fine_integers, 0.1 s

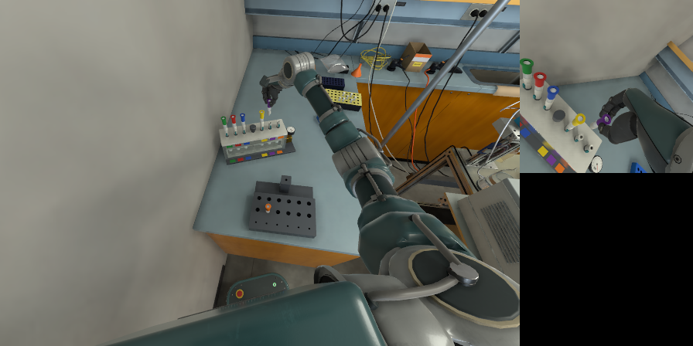R 738 -198 245, 5 3 -100, 96 28 5, 7, tips 16 37 123, 24 60 125, 6 58 125, -10 42 56, -22 42 51. Base. Head -13 58. Camera 123 -19 737, 51 -11 -85, -22 -98 0
73754,-19786,24548,18769,24931,780,732,1573,3667,12349,2386,5955,12470,623,5842,12452,-972,4237,5625,-2188,4190,5120,0,0,0,-2206,10125

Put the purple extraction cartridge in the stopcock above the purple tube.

71797,-19904,24062,18751,25117,719,0,1603,4168,12216,2307,5718,12395,613,5554,12338,-979,4253,5600,-2130,4109,5203,3,3,1,-2218,10121
